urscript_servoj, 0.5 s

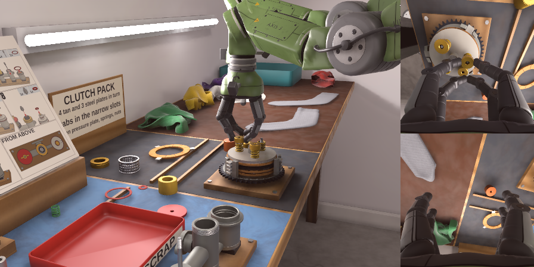R joints 21 -25 87 44 132 132 14, 455 -338 141, 1 0 -100, -12 99 0, 126, tips 18 -74 147, 18 74 147, -18 74 147, -18 -74 147. L joints -41 -16 74 43 45 -127 -101, 399 -79 104, 0 0 -100, 99 -12 0, 17, tips 18 17 146, 18 -17 146, -18 -6 142, -18 6 142. Torso joints 785. Base. Camera 247 833 391, 25 -92 -29, -96 -26 -1
servoj([0.3595, -0.4419, 1.5115, 0.7600, 2.3034, 2.3007, 0.2483]) # right
rq_move(0) # right
set_thumb([0.018, -0.074, 0.147]) # right
set_index([0.018, 0.074, 0.147]) # right
set_middle([-0.018, 0.074, 0.147]) # right
set_ring([-0.018, -0.074, 0.147]) # right
servoj([-0.7164, -0.2845, 1.2993, 0.7532, 0.7815, -2.2117, -1.7633]) # left
rq_move(220) # left
set_thumb([0.018, 0.017, 0.146]) # left
set_index([0.018, -0.017, 0.146]) # left
set_middle([-0.018, -0.006, 0.142]) # left
set_ring([-0.018, 0.006, 0.142]) # left
set_torso([0.785])
set_base([0.000, 0.000, 0.0000])

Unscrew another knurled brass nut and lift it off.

servoj([0.3596, -0.4436, 1.5124, 0.7611, 2.3033, 2.3008, 0.2482]) # right
servoj([-0.6836, -0.2718, 1.3954, 0.5899, 0.7359, -2.1288, -0.9750]) # left
rq_move(250) # left
set_thumb([0.018, 0.001, 0.140]) # left
set_index([0.018, 0.007, 0.136]) # left
set_middle([-0.018, 0.006, 0.138]) # left
set_ring([-0.018, -0.005, 0.137]) # left
